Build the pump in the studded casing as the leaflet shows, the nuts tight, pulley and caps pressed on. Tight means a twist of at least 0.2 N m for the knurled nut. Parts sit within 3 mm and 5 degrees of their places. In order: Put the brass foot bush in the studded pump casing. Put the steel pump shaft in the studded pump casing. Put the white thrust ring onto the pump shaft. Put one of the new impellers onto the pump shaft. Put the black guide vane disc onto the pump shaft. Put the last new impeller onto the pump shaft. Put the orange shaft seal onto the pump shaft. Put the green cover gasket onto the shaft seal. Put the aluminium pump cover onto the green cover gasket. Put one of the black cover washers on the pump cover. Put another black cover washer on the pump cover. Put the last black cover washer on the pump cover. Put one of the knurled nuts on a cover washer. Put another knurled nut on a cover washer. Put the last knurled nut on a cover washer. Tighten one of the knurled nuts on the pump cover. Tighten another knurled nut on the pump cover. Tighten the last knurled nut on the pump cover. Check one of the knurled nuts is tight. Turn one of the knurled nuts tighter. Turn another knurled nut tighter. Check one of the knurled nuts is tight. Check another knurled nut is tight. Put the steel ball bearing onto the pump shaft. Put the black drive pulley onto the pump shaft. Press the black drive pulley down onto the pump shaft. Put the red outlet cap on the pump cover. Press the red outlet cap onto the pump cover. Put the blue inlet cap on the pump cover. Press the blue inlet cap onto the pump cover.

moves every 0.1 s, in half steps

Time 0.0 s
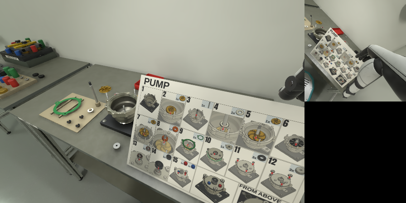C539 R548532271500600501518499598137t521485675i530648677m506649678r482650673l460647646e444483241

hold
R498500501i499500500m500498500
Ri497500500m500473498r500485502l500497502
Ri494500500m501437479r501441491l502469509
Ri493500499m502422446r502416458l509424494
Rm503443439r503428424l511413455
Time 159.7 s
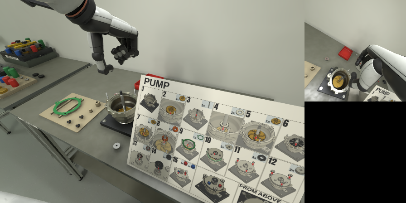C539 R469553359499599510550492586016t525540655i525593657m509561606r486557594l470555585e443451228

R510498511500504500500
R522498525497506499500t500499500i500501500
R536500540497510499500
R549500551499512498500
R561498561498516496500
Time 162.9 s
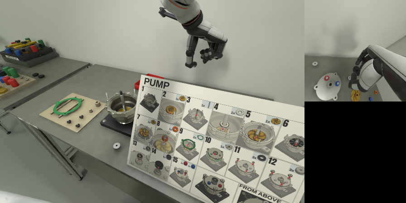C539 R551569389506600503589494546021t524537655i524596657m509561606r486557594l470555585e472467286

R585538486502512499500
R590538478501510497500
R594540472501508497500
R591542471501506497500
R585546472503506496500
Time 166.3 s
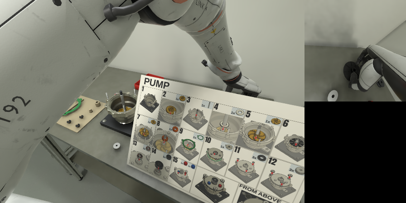C539 R592614379507600502594493534021t524537655i524596656m509561606r486557594l470555585e498497298

hold
Rt500502500i500498500
Rt500504500i500496501
Rt501504500i501496501
Rt501503500i501495500
Ri501494500
Rt500502500i500494500
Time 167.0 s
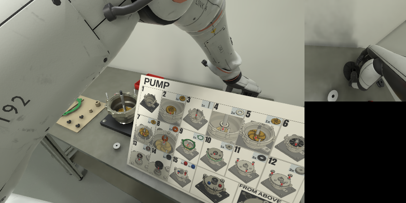C539 R592614379507600502594493534013t525542655i525590657m509561606r486557594l470555585e498497298

Rt500502500i500495500
Rt500503500i501494500
Rt500503500i501494500
Rt500504500i501494500
Rt500504500i501494500
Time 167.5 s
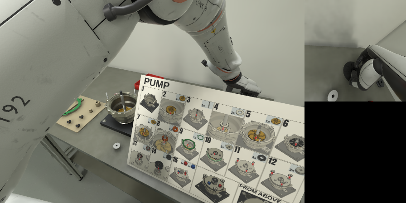C539 R592614379507600502594493534005t525545655i526582658m509561606r486557594l470555585e498497298

Rt500500499i500499499
Rt501505497i501494496m500500498r500500498l500500498
Rt501510495i502490493m500499495r500500496l501500496
Rt501514494i502487493r500500496
Rm500500495r500500496l501501496
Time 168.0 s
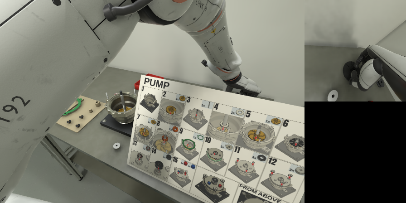C539 R592614379507600502594493534004t525545655i526581657m509561601r486557590l470556581e498497298

Rt501515494i502486493m500500495r500500496l501501496
Rr500500496
Rm500500496r500501496l500501497
Rm500500496r500501496l500501497
hold
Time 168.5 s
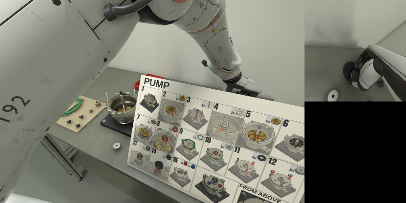C539 R592614379507600502594493534004t525546655i526581658m509561594r486558584l470557576e498497298

Rm500500496r499501496l500501497
hold
Rm500501497r499501497l500501498
hold
R496494497m500502498r500502499l500501499
R498492496
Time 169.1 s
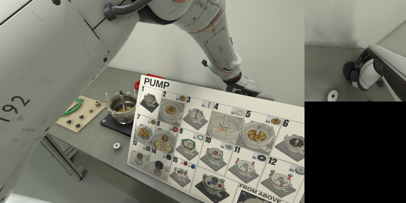C539 R592614378507600502594493533005t525546655i526581658m509562590r486559580l469559573e498496298

R499490498
R499490498
R497488499
R499488498
R499486498
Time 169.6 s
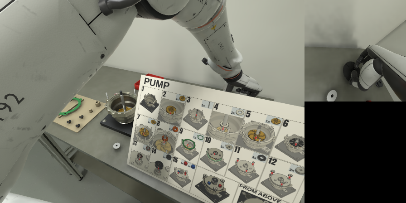C539 R592612378507600502594493534005t525546655i526581657m509563589r486560580l469559572e498495297

R499486498
R497486499
R497490499
hold
hold
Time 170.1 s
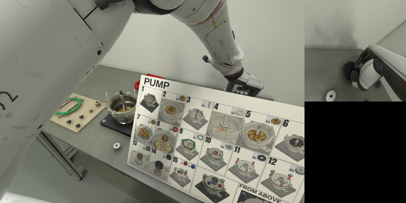C539 R592610378507600502594493533005t525546655i526581658m509563589r486560580l469559572e498494297

R497486499
R495472498
R488454499
R482446500
R477444503
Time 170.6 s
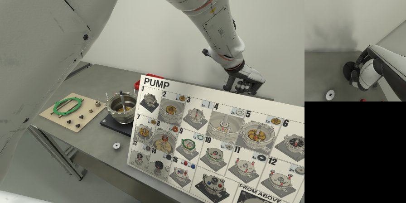C539 R590601379507600503594492534005t525546655i526581658m509563589r486560580l469559572e495489295

R469448505
R456450507
R447454507
R439460509
R430464509
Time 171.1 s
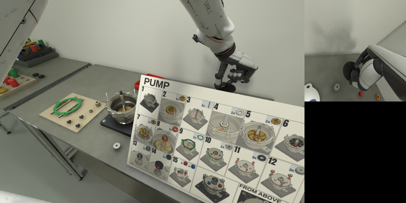C539 R578589381507600503594492533005t525546655i526581658m509563589r486560580l469559572e486479292

R427466511
R424468510499500503500
R420472510
R418474511
R422476511
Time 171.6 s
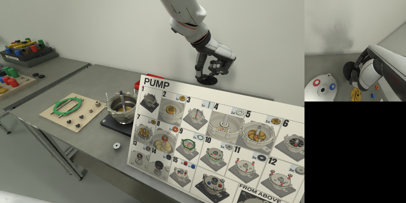C539 R557581384507600503594492533005t525546655i526581658m509563589r486560580l469559572e475471289

R426476509
R427478506
R426478504
R428480503
R423484504
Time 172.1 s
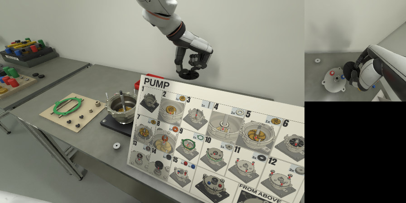C539 R537575387507600503594492533005t525546655i526581658m509563589r486560580l469559572e465465286

R421484500
R423480499
R424482496
R423484495
R424488492
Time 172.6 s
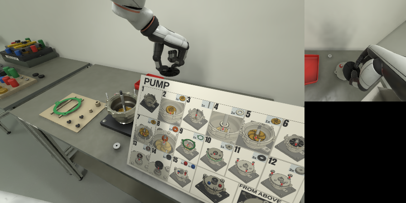C539 R516570387507600503594492533005t525546655i526581657m509563589r486560580l469559572e456461281

R426490486
R427492486
R431494484
R435496482
R435498479
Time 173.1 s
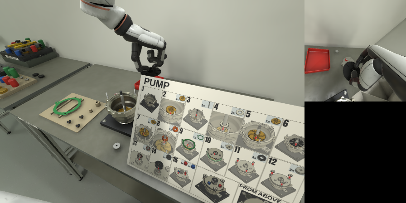C539 R496568383507600503594492533005t525546655i526581657m509563589r486560580l469559572e450457276

R434500473
R433500467
R433500458
R436498450
R445498445
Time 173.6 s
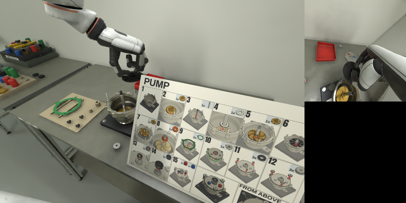C539 R478569373507600503594492533005t525546655i526581657m509563589r486560580l469559572e445454267

R455498442
R468506447
R479514455
R485518463
R493514472
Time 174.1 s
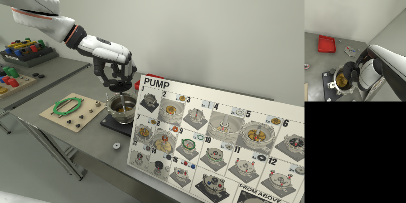C539 R469571360507600503594493533005t525546655i526581657m509563589r486560580l469559572e443452257

R499508485
hold
hold
hold
hold
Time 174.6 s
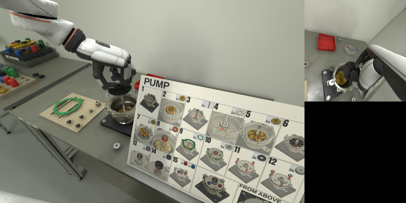C539 R469572359506600503594493533005t525546655i526581657m509563589r486560580l469559572e443452257

hold
R504500498
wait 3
R501500497
R501502497501500502500
R500504496t501514494i503485492m500501500r499501499
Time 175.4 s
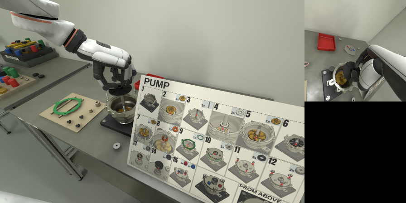C539 R469573358506600503594494533005t525546655i526581657m509563589r486560580l469559572e443452257

R500506496501500502500
R499508498
R501510497501500502500
R501510497
R502510499
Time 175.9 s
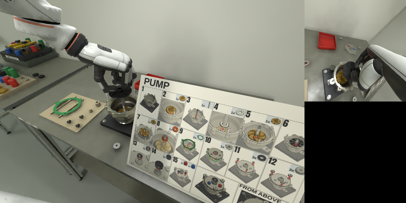C539 R469575358504600503594495533006t525546655i526581658m509564589r485561579l469559572e443452258

R500510500
R501510497
R501508497
R501508497
R502508499
